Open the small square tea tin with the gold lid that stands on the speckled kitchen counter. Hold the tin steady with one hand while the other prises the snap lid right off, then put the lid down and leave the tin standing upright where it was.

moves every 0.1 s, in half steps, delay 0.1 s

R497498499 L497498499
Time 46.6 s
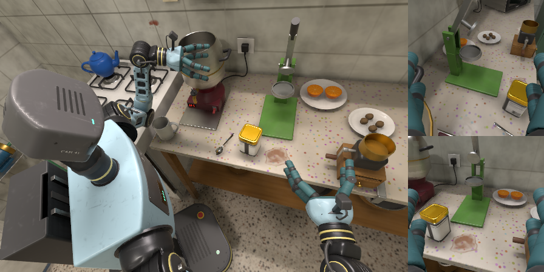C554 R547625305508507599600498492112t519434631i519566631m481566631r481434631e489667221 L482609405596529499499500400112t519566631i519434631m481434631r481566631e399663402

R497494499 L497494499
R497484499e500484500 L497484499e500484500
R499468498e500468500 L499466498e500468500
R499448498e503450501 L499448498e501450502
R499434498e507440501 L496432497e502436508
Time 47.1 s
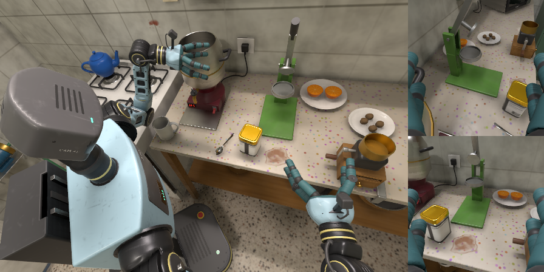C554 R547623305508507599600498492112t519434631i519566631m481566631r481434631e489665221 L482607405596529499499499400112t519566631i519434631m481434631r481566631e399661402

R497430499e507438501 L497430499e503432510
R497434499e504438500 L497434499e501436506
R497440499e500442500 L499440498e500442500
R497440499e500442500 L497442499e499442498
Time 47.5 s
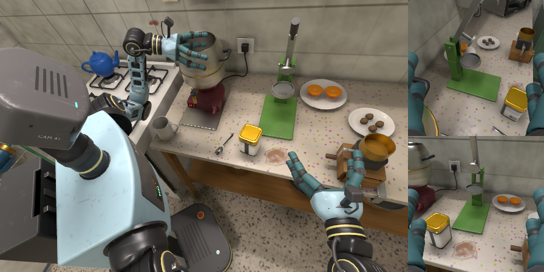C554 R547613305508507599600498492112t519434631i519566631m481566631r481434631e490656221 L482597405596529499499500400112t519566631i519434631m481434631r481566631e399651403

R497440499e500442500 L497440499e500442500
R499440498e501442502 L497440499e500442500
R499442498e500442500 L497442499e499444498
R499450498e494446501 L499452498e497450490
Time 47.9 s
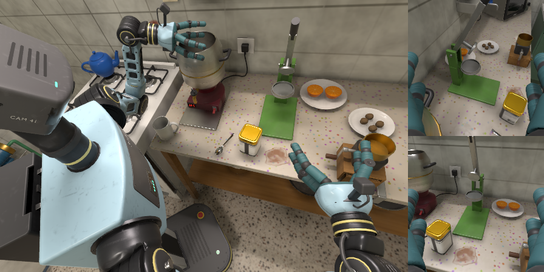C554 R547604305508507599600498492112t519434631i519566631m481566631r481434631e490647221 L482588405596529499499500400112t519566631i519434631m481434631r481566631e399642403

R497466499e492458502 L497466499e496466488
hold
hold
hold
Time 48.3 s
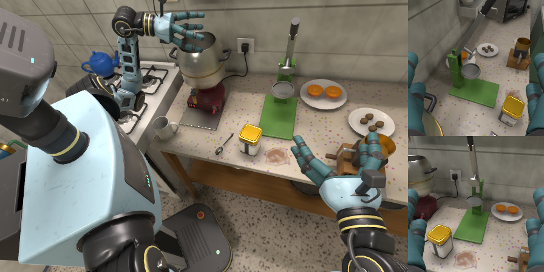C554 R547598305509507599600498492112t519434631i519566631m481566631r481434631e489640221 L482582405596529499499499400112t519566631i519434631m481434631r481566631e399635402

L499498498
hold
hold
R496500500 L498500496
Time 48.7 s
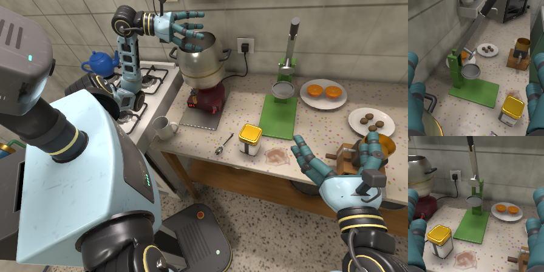C554 R547597305509507599600498492112t519434631i519566631m481566631r481434631e489639221 L482581405596529499499499400112t519566631i519434631m481434631r481566631e399635402

R490510516498502501500 L505514493502504504500
R481524537496506502500 L514532488502508508500
R467548564494508501500 L528560481505514513500
R452570583494510501500 L537582476505518518500
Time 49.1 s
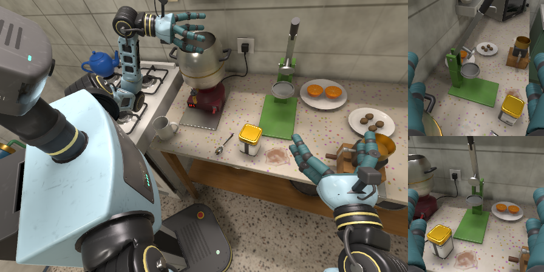C554 R547599307509508599600499491112t519434631i519566631m481566631r481434631e488640221 L483583405595531498497500400112t519566631i519434631m481434631r481566631e399635401

R440590589492510502500 L543596469506520520500
R433602584492512502500 L544602464506520521500
R428610575492512502500e424534514 L542606458506520521500e490514480
R423616564492512502500e415534514 L540606455506520521500e493514481
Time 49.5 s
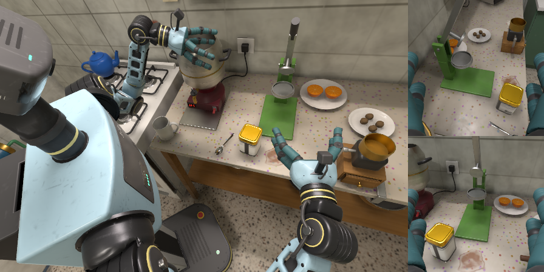C554 R539611320515512598599499485112t519434631i519566631m481566631r481434631e481644223 L489597401591540489488502401112t519566631i519434631m481434631r481566631e396637399

R423620555492512502500e407530512 L538608451506522521500
R421624547490512503500e403522509 L534606449506522521500
R422626540490512503500e403516507 L533606445506520521500
R422628536491512505500e403510507 L529606442506520521500
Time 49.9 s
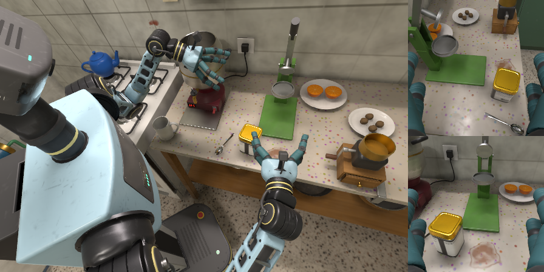C554 R528630329522516596598500478112t519434631i519566631m481566631r481434631e467649225 L496614394584550481477503403112t519566631i519434631m481434631r481566631e395639396

R422630531491510505500e407504507 L527604439506520520500
R424632528490510503500 L526602437506522520500
R426634527490512503500 L524602434506522521500
R430632527490512503500 L524598434506522521500
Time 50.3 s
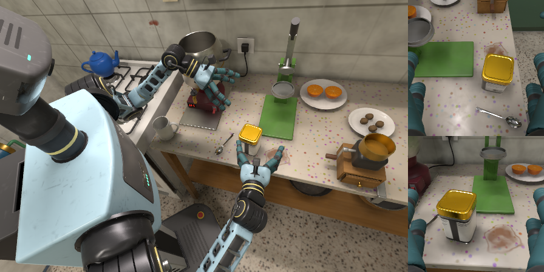C554 R517650335527521594596500472112t519434631i519566631m481566631r481434631e452650226 L500630385576560474466503406112t519566631i519434631m481434631r481566631e396640394

R439622531490512503500 L527590439508520520500e537510493
R455608534490512503500 L527578448508520520500
R472582537492510502500 L528562459507518519500
R487558536493508504500 L525546469506516515500
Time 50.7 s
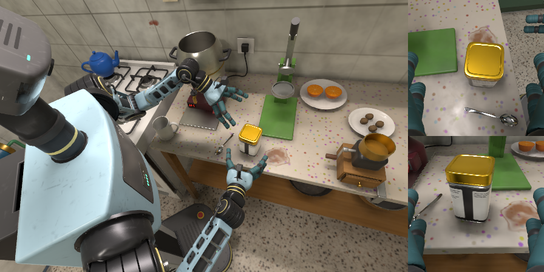C554 R508670340533526591594500466112t519434631i519566631m481566631r481434631e443650229 L504645375565569469455502411112t519566631i519434631m481434631r481566631e400642394

R496532527495506503500 L515528481504512512500
hold
hold
hold
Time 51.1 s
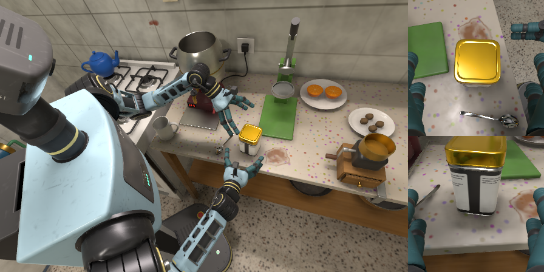C554 R506678345536529589593500462112t519434631i519566631m481566631r481434631e440651235 L507652372558574466449500414112t519566631i519434631m481434631r481566631e406642394

hold
R499500498
hold
hold
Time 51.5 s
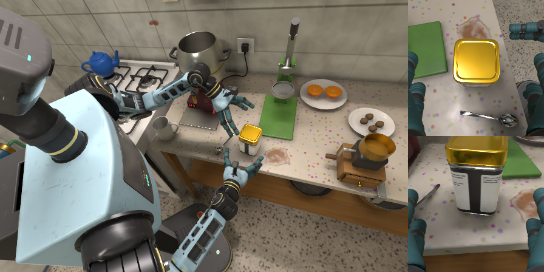C554 R506678345536530588592500462112t519434631i519566631m481566631r481434631e440651236 L507652371557574466448500414112t519566631i519434631m481434631r481566631e406641394

hold
L498498496
hold
hold
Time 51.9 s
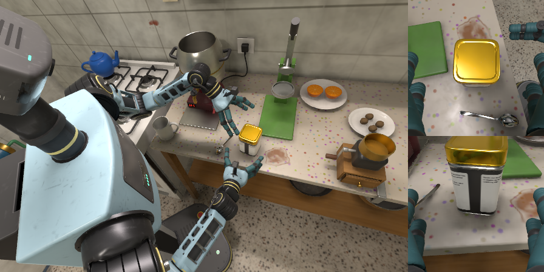C554 R506678345536530588592500462112t519434631i519566631m481566631r481434631e440651236 L507652372557574466448500414112t519566631i519434631m481434631r481566631e406641394

R510506520 L504504494
R519516542 L511512490t500498500i500501500m500501500r500499500
R530524563 L520524486t500492503i500512504m500512504r500488504
R534528575t500505500i500496500m500496500r500504500 L528534484t500496500i500505500m500505500r500495500
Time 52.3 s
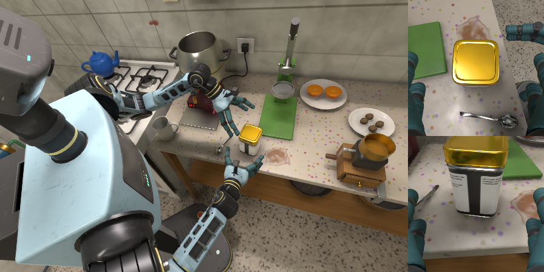C554 R507679347536529588592500462112t519434631i519566631m481566631r481434631e441652238 L508652371557574466448500414112t519566631i519434631m481434631r481566631e407642394

R533526573t500509503i500486504m500486504r500514504 L530540480t500490503i500517504m500517504r500483504
R528522564t500504500i500496500m500496500r500504500 L532540479t500500498i500499498m500499498r500501498
R520514548t500503499i500497499m500497499r500503499 L529538478t500498501i500504501m500504501r500496501e519512477
R515510533t500507498i500495498m500495498r500505498 L528534479t500488501i500519501m500519501r500481501
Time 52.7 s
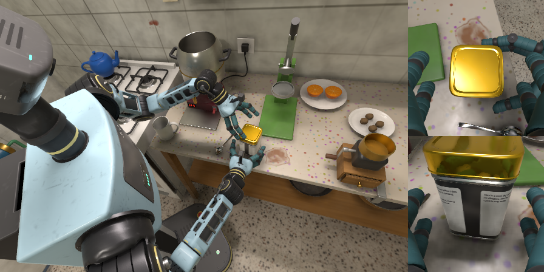C554 R512683359536529588593500462101t519441633i519558633m481558633r481442633e448654248 L513658369557574466448500414095t519557633i519446634m481446634r481554634e409643392

R507506519t500510499i500492499m500492499r500508499 L522530482t500499500i500500499m500501500r500500499
Rt500511500i500490500m500490500r500510500 L517524485t500490501i500516501m500516501r500484501
Rt500512500i500489500m500489500r500511500 L512518489t500480500i500530497m500530497r500470497
Rt500512500i500489500m500489500r500511500 L507512492t500463496i500552488m500552487r500447488
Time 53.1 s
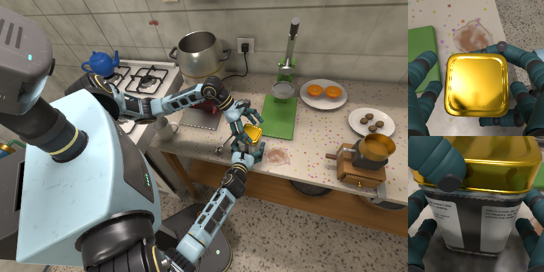C554 R514684363536529588593500462087t519449631i519552631m481552631r481448631e451654252 L517663366557574466448500414085t519553633i519452634m481452634r481549634e412644389

R500500500t500512500i500489500m500489500r500511500 Lt500468495i500546486m500551486r500448487
Rt500512500i500502500m500489500r500511500 L504506495t500518497i500472498m500492497r500507497
Rt500499500m500502500r500506500 Lt500531500i500454503m500489496r500509496
Rt500513498i500478498m500479498r500519498 Lt500515500i500468504m500506496r500492496
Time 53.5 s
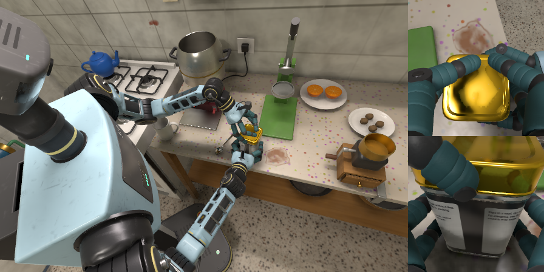C554 R514684363536529588592500462071t519459631i519547631m481544631r481458632e452654253 L517664365557574466448500414012t519522631i519494627m481455634r481546634e413644388

Rt500527494i500454490m500457490r500539490 Lt500504499i500484499m500502497r500497498
Rt500537488i500441479m500442478r500552479 Li500497499m500505500r500495500
Ri500443480m500444479
Rt500536489 Lm500503501r500497501
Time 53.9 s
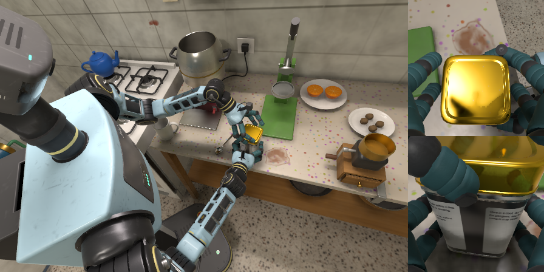C554 R515685363536530588592500462068t519461631i519545631m481543631r481460631e451654253 L518665365557574466448500414070t519543631i519457631m481452630r481548630e413645388

Lm500504501r500496501
Lt500496500i500504500m500502501r500498501
L499500498m500501500r500499500
hold
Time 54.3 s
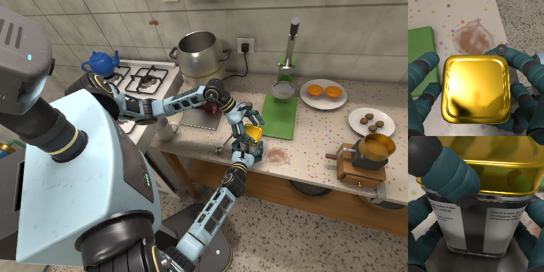C554 R514685363536530588592500462067t519462630i519545631m481543631r481461631e451654253 L518665365557574466448500414072t519544631i519455631m481453631r481548631e413645388

Lt500498500i500504500m500506500r500494500
Lt500487499i500521498m500524499r500476499
Lt500474494i500540489m500543491r500456491
Lt500466489i500549479m500556481r500443481
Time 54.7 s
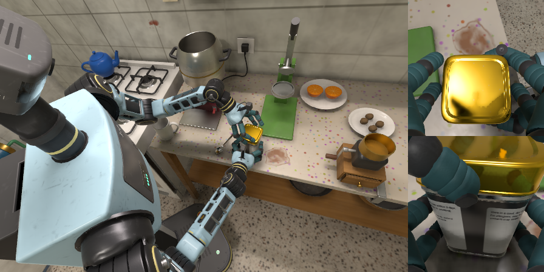C554 R514685363536530588592500462067t519462630i519545631m481543631r481461631e451654253 L518665365557574466448500414064t519540631i519460631m481453631r481548631e413645388

Lt500510501i500486501m500507500r500492500
Li500470506m500508500r500491500
Lm500509500r500489500
Lm500511500r500487500
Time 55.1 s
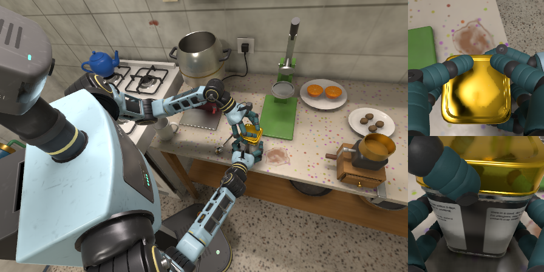C554 R514685363536530588592500462067t519462630i519545631m481543631r481461631e451654253 L518665365557574466448500414033t519529630i519480629m481454631r481547631e413645388

Lm500513500r500486500
Lm500514499r500484499
Lm500516499r500483499
Lm500517499r500482499
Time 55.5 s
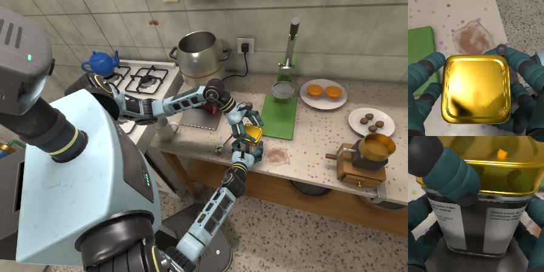C554 R514685363536530588592500462067t519462630i519545631m481543631r481461631e451654253 L518665365557574466448500414062t519540631i519461631m481454631r481547631e413645388

Lm500518499r500480499
Lm500519499r500479499
Lm500521499r500478499
Lm500522498r500476498
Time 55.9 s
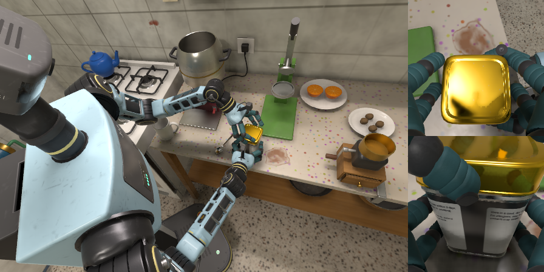C554 R514685363536530588592500462067t519462630i519545631m481543631r481461631e451654253 L518665365557574466448500414062t519540631i519461631m481454631r481546631e413645388

L499498498498500501500m500523498r500475498
L499496498496500502500m500524498r500474498
R499500498 L499494498495500503500m500525498r500473497
L500490500493500504500m500527498r500471497
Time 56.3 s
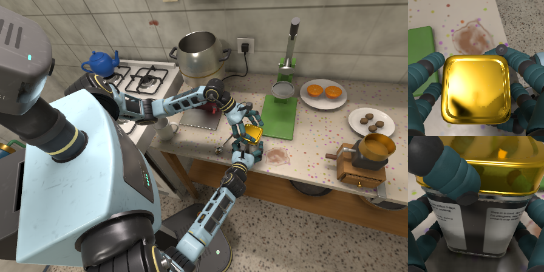C554 R514685363536530588592500462067t519462630i519545631m481543631r481461631e451654253 L518665365557574465448499414062t519540631i519461631m481454631r481546631e413645388

L500486500493500504500m500528497r500470496
L500484500m500529497r500469496
L499480498m500530497r500468496
L498472496500500500500m500532496r500467495
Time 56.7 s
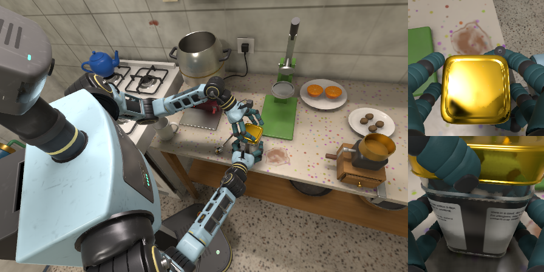C554 R514685363536530588592500462067t519462630i519545631m481543631r481461631e451654253 L518664365556574463449496414062t519540631i519461631m481454631r481546631e414644388

L498462496504500498500m500533496r500466495
R499498498 L498458496507500496500m500534495r500465494
L498460496507500496500m500535495r500464494
L498470496m500536494r500463493e506500499
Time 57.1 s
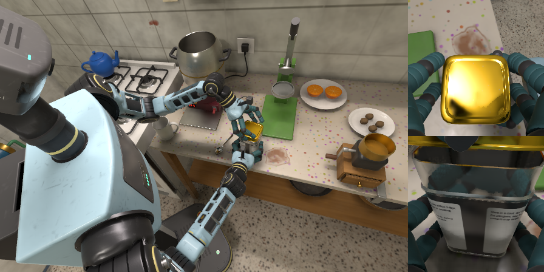C554 R514685363536530588592500462067t519462630i519545631m481543631r481461631e451654253 L518659365556574464449497414062t519540631i519461631m481454631r481546631e415643390

L498482496504500498500m500537494r500462493e503502496
Lm500538493r500461492
Lm500539493r500460492
Lm500541492r500459491
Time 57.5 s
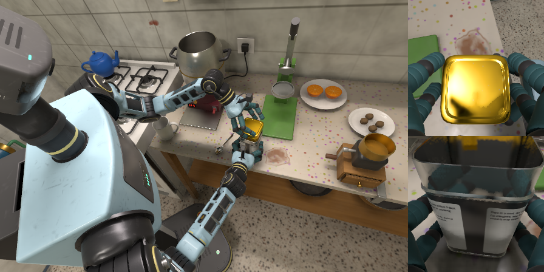C554 R515685363536530588592500462067t519462630i519545631m481543631r481461631e451654253 L518655365557574465449499414062t519540631i519461631m481454631r481545631e416643390

Lm500542492r500458491
Lm500543491r500457490
Lm500544491r500456490
R498498496 Lm500545490r500455490
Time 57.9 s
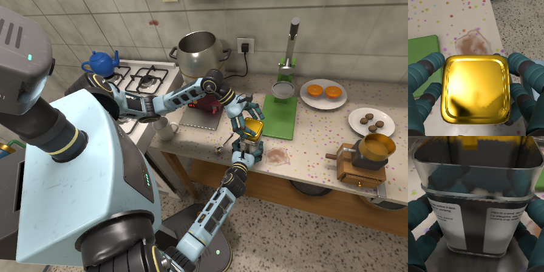C554 R515685363536530588592500462067t519462630i519545631m481543631r481461631e451654253 L518655365557574466449500414062t519540631i519461631m481454631r481545631e416643389

Lr500454489
Lm500546489
hold
hold
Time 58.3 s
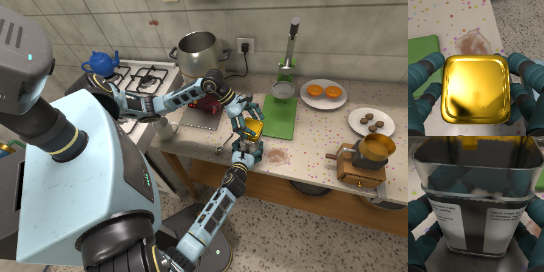C554 R514685363536530588592500462067t519462630i519545631m481543631r481461631e451654253 L518655365557574466449500414062t519540631i519461631m481454631r481545631e416643389

L483498502
Rt500527494i500455489m500456488r500540488 L462496506500502500500
Rt500509499i500484499m500484499r500514498 L435496513500506500500
R496496497t500499500i500501500m500501500r500499500 L413500518500508500500
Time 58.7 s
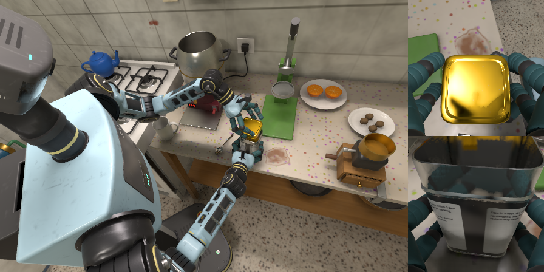C554 R515685363536530588593500462067t519462630i519545631m481544631r481461631e451654253 L516655365557574465449500414062t519540631i519461631m481454631r481545631e414643390

Rt500497500i500503500m500503500r500497500 L392512522500510500500e390492518
R495496496t500496500i500505500m500505500r500495500 L378522524500510500500e370484513
R495494489t500481500i500517500m500517500r500482500e488500499 L371536525500510500500e358476503
R492492480t500473500i500521499m500523499r500474499 L371550525500510500500e356468495
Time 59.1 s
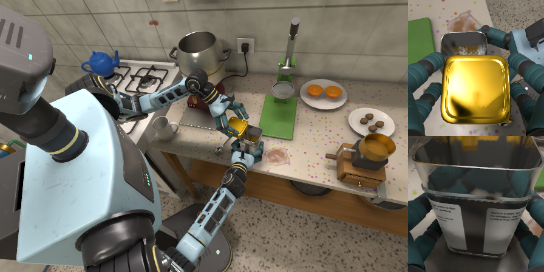C554 R514684363536530588593500462074t519458630i519549631m481547631r481458631e451654253 L501656369556574463445500416063t519540631i519461631m481455631r481545631e399642393

R485486463496500500500t500479500i500515499m500517499r500479499 L377566523501510502500
R479478441492500502500i500506499m500508499r500488499 L385578521501510502500
R474468419488500504500r500497500 L399594518501510502500
R472460402487500505500 L412604516501508502500e419472465
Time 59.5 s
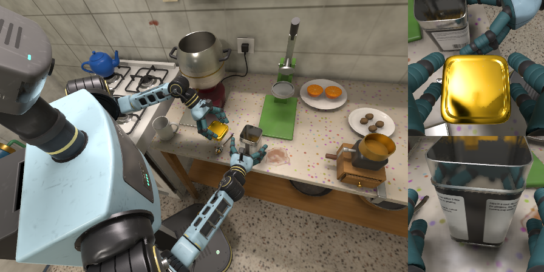C554 R512683359536531588593500462112t519434631i519566631m481566631r481434631e446653250 L482665373555574460441500419063t519540631i519461631m481455631r481545631e377637391

R476454391486502507500 L434604511501508502500e447486467
R479448389484502508500 L454598508501506502500
R488450398483500506500 L472580503
R496456417485500506500 L485562501501504502500
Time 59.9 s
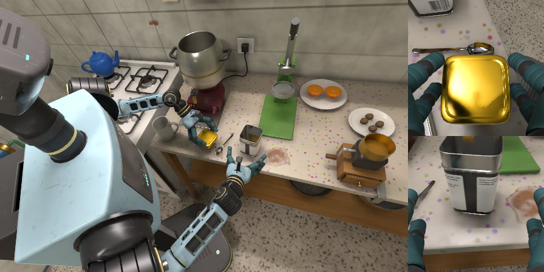C554 R508676343535539585592500462112t519434631i519566631m481566631r481434631e436651242 L471680375553574458437500422063t519540631i519461631m481455631r481545631e367634386

R500470444 L493542499
L497528499
hold
hold
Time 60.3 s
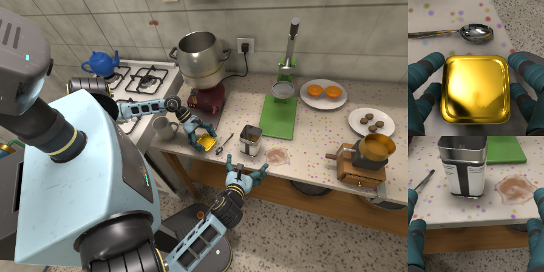C554 R508671333534545582592500462112t519434631i519566631m481566631r481434631e432649236 L469689375551574457436499423063t519540631i519461631m481455631r481545631e367635385

hold
hold
hold
hold
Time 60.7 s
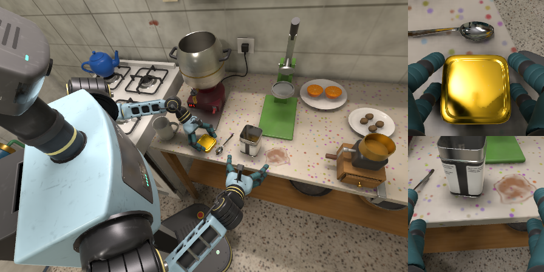C554 R508671332534545582592500462112t519434631i519566631m481566631r481434631e432649236 L469689375551574457436500423063t519540631i519461631m481455631r481545631e367635385

hold
R500500500
hold
hold
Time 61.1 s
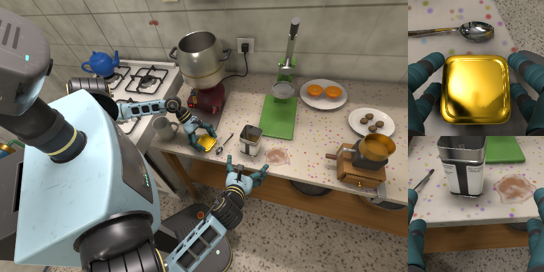C554 R508671332534545582592500462112t519434631i519566631m481566631r481434631e432649236 L469689375551574457436500423063t519540631i519461631m481455631r481545631e367635385

Lt500514500i500486500m500535497r500465497
R502500499 Lt500525500i500474501m500523506r500477506
Lt500522500i500475500m500518507r500482507
Lt500515499m500513507r500486507
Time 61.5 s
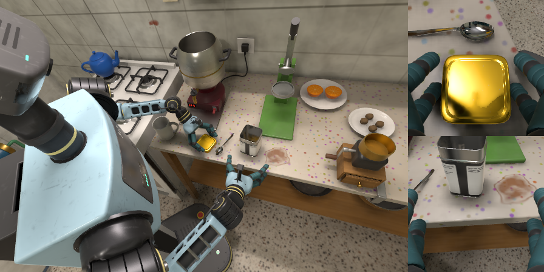C554 R508671332534545582592500462112t519434631i519566631m481566631r481434631e432649236 L469689375551574457436500423084t519551632i519451632m481454632r481546632e367635385

Lm500510504r500490504
Lm500506503r500494503
Lm500503501r500497501
Lm500499500r500501500
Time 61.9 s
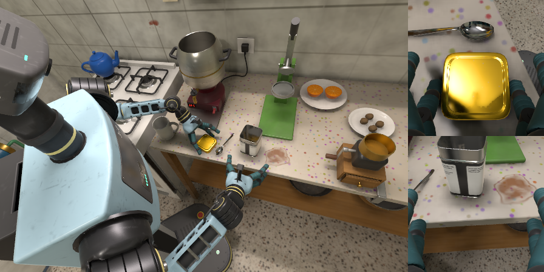C554 R508671332534545582592500462112t519434631i519566631m481566631r481434631e432649236 L469689375551574457436500423112t519566631i519435631m481453638r481547638e367634385

Lm500496499r500504499
Lm500492498r500507498
L501494497m500489496r500510496
L500480500m500487495r500512495
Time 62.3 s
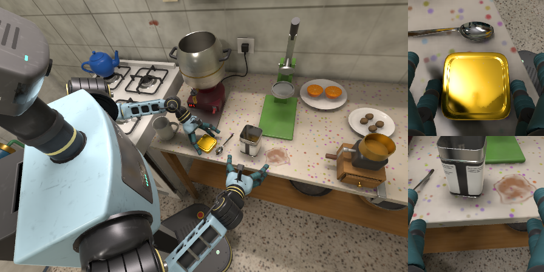C554 R508671332534545582592500462112t519434631i519566631m481566631r481434631e432649236 L469689375552574457436500423112t519566631i519435631m481451637r481551637e367634385

L493454504m500487495r500511495
R499500498 L482428509m500491496r500509496e476474510
L468406516e464464509
L455392523
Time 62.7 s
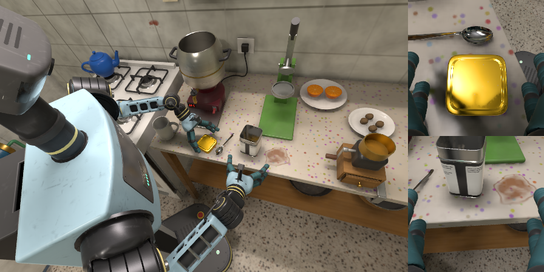C554 R508671332534545582592500462112t519434631i519566631m481566631r481434631e432649236 L468684376551574457436500423112t519566631i519435631m481437632r481563632e365632386

L448392526
L447404525m500499500
L458426519
hold
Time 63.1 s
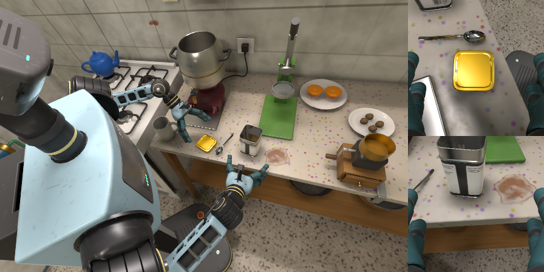C554 R508671332534545582592500462112t519434631i519566631m481566631r481434631e432649236 L461668380552574457436500423112t519566631i519435631m481434631r481566631e358626386

L488478504
hold
hold
hold
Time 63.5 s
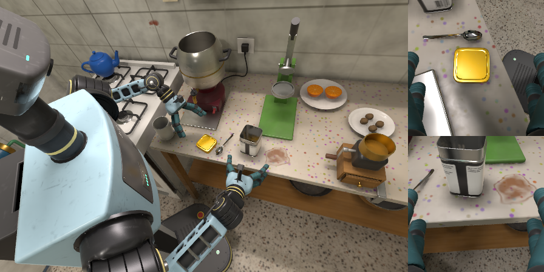C554 R508671332534545582592500462112t519434631i519566631m481566631r481434631e432649236 L458662382551574457436500423112t519566631i519435631m481434631r481566631e356624385

hold
hold
hold
hold
